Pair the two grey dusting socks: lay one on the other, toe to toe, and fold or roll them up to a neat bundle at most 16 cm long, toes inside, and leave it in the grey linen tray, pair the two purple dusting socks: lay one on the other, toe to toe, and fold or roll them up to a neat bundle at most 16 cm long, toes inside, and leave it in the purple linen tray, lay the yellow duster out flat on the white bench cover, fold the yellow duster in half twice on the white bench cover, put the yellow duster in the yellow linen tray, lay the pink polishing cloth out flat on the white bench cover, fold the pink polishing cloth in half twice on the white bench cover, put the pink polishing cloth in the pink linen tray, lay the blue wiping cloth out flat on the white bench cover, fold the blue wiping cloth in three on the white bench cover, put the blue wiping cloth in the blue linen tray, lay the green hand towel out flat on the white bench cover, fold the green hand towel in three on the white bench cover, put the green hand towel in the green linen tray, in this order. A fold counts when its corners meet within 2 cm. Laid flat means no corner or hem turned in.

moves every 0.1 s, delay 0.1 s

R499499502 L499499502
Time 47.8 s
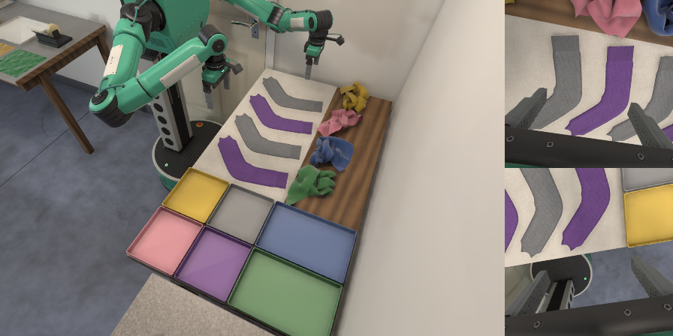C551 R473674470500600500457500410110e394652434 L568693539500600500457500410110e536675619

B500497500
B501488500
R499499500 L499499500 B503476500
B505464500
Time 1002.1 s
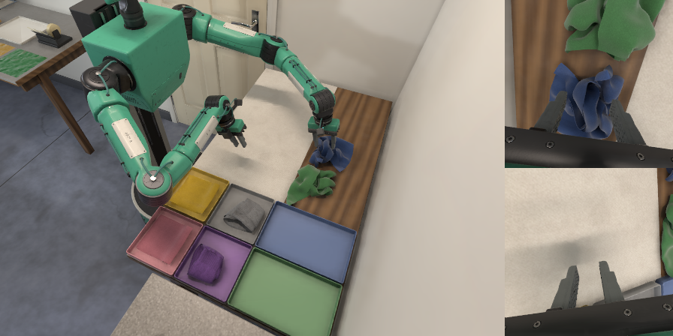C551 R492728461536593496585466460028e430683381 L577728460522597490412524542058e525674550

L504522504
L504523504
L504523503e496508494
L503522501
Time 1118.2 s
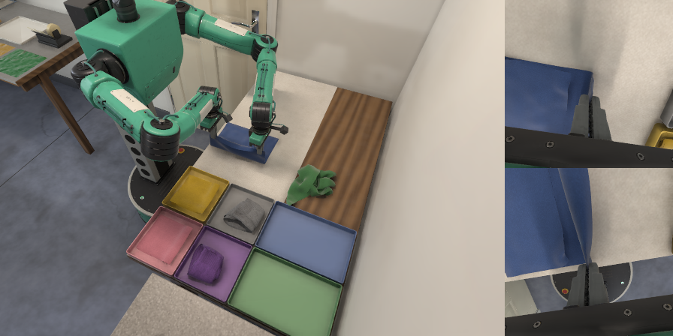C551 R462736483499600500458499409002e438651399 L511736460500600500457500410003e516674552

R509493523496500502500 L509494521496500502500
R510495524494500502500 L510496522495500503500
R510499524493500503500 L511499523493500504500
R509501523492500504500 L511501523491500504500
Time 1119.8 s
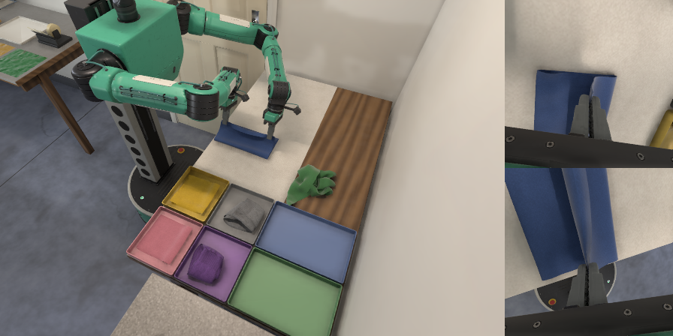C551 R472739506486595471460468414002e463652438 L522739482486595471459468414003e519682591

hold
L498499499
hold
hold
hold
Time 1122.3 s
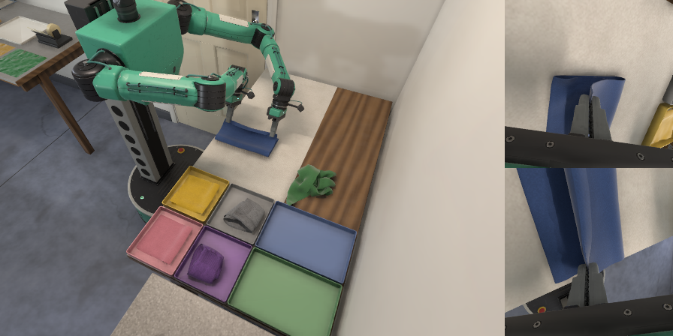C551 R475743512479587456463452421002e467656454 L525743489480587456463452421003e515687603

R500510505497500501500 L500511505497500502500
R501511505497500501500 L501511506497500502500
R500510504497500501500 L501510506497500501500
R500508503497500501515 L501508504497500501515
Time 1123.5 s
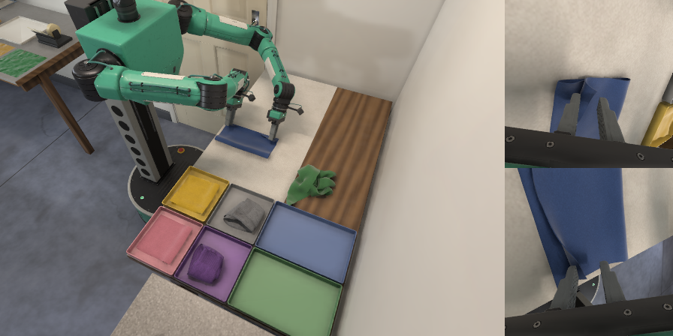C551 R475748512476584451465445424030e468660459 L525748489477584451464445424030e513692605

R499499500
hold
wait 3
R500500501504500498503e499496493 L500500501505500498503
R500501503509500495508 L500501502509500495508
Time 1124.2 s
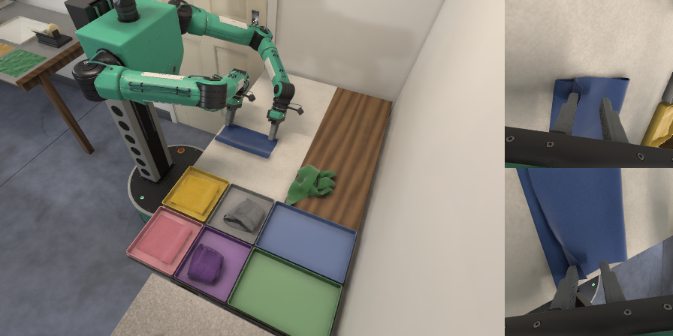C551 R475748512477584451465446424030e468660459 L525748489477584451464446424030e513692605

R501501503513500494500 L500500502513500494500
R500502503515500493506 L500501503515500493506e510486480
R501502503516500492500 L502501503516500492500e510484477
R501501504517500492506 L501501505517500492506
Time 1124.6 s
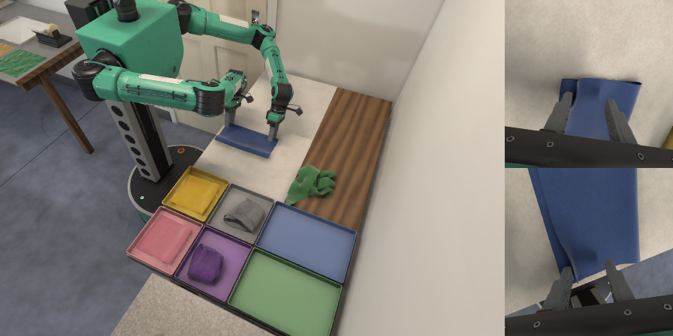C551 R476749514486595471460468414044e466659447 L526749491486595471460468414044e517685598

R501501505517500492500 L501500505518500492500
R501502504517500492500 L501501504518500492500
R501501504517500492500e488506468 L501501504517500492500
R501501503516501492500e488506471 L501501504515500492500
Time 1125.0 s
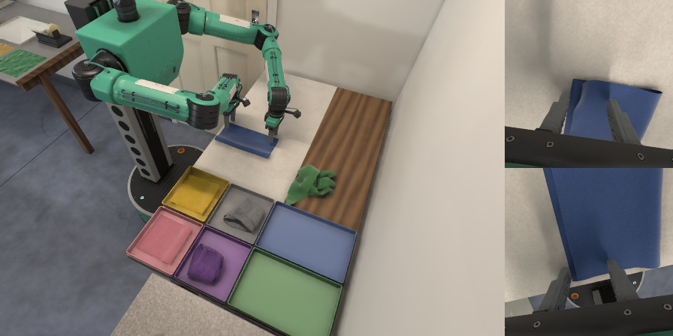C551 R477749516496600492458491410050e463661437 L527749492496600492458491410050e519681590

R500501503513500494500 L501501504513500493500
R500502503510500496505 L500501503510500495505
hold
R499500501502500499497 L499499501502500499497
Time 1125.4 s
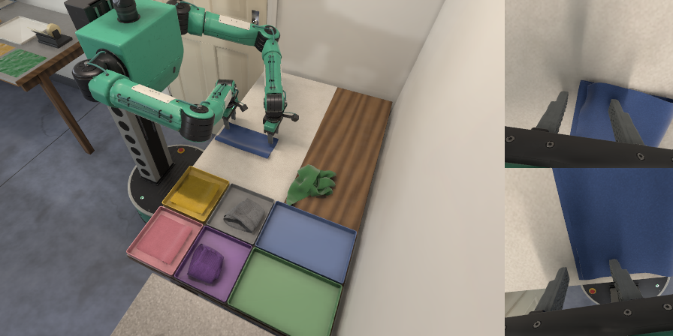C551 R477750517504600509458510410055e459663427 L527750494505599509458510410055e520679581

hold
hold
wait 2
R498503499 L500503498
R496507499 L501506497
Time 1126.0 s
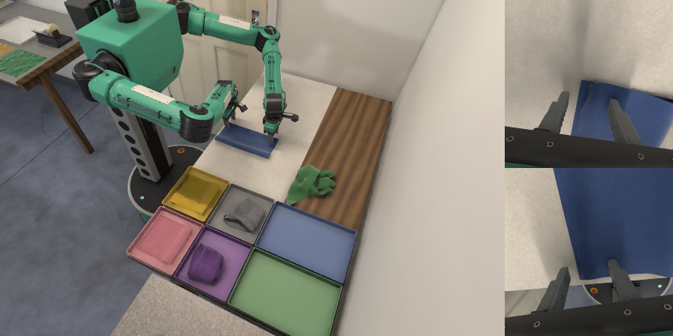C551 R477750517504599510458511410052e458664426 L527750494505599510458511410052e520678580

R497507499 L500506497
R498505499 L499504498
R498502501 L499502501
R499501503 L500500503
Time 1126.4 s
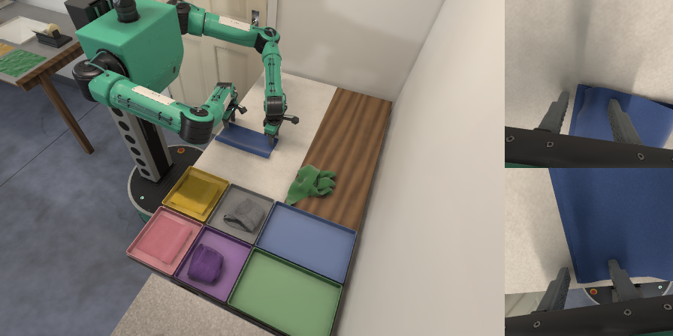C551 R477753517504599510458511410052e458666427 L528753493505599510458511410052e519680579

R499500504 L501499504
R500499505 L501500505
R500499505 L501500505
R500499505 L501499504
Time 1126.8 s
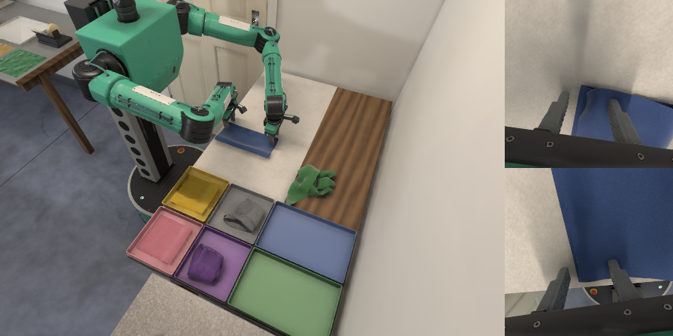C551 R477753518504599509458510410052e458666428 L528753494505599510458511410052e519680580

R500497503 L500497502
R500494501 L499494501
R499489500 L499488500
R498485500 L499484500e502490500
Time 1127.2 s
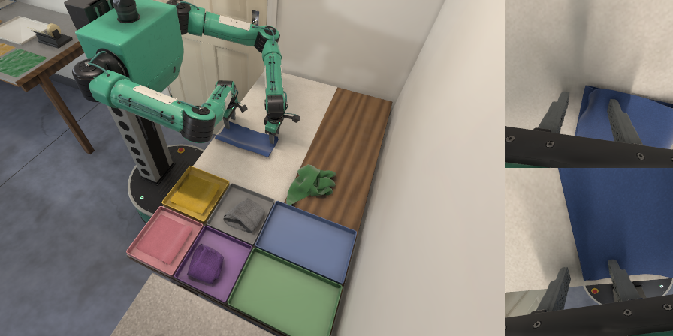C551 R477752520504599510458510410052e459666429 L529752496505599510458511410052e519679581

R498488501 L499487500
R499495500
hold
hold
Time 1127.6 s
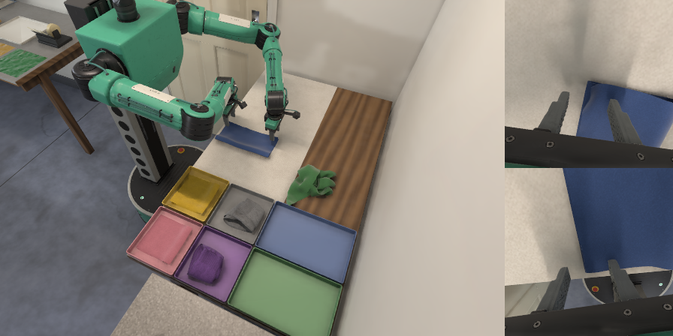C551 R477748520504599510458511410052e459663428 L529748496505599510458511410052e520676582

B499500500
B491503500
B476507500
B461512500
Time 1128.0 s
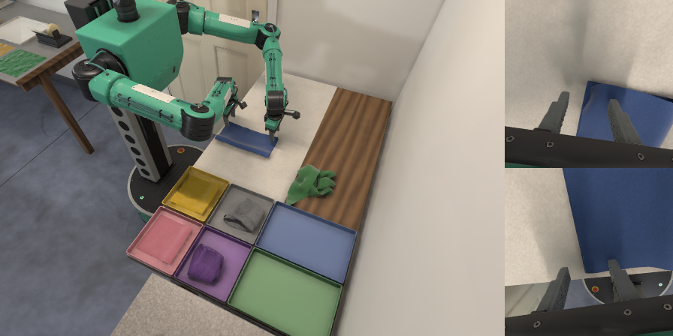C551 R477748520504599510458511410052e458663429 L528748496505599510458511410052e519676583

R495497504499500499500 B454514500
B454514500
R501500499 B463511500
B478506500
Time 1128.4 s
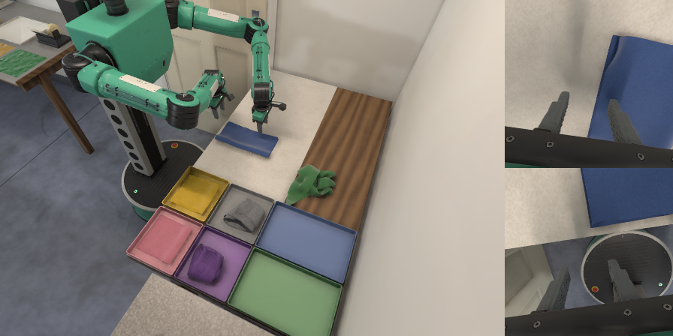C551 R462748534505599509458510410052e445663442 L514747510505599510458511410052e506676595

hold
hold
hold
hold
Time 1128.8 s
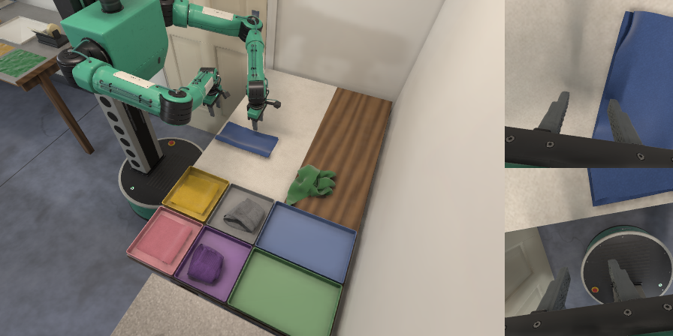C551 R459748536504599509458510410052e440663445 L511748512505599510458511410052e501677598

hold
hold
hold
hold
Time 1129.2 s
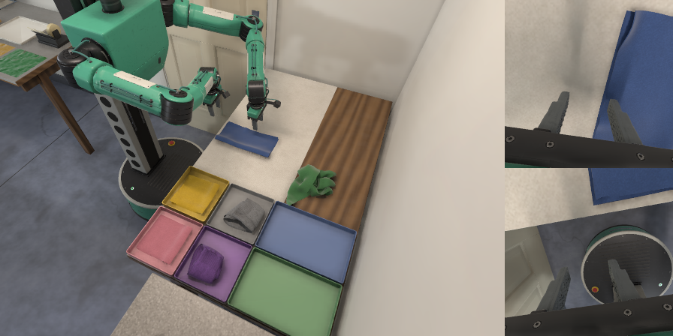C551 R458748537504599509458510410052e440663445 L510748513505599510458511410052e501676599

hold
hold
R497499497497497499500 L497498497500504500503
R495498494495493497500 L496497494500509501506
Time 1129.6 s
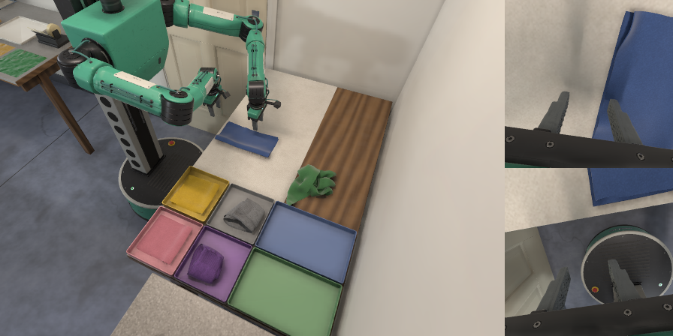C551 R458748537504599509458510410052e440663445 L510748513505599510458511410052e501676599

R494498494494491496500 L495496493500512501500
R493498493493491497500 L494496493500512500503
R493498493492491497500 L494495492499513500500
R494497493492491496500 L494495491499514501503
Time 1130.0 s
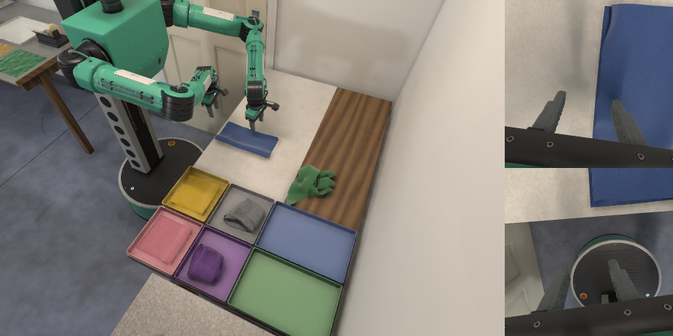C551 R456748534508600500470503405052e442659448 L508747510506599509443510419061e501676596

R494497492492490496500 L493495490500515501500
R494497491492489496500 L493496489500515501504
R494498490492489496500 L493495489500515501500
R494498491491489496500 L493495489500515501503
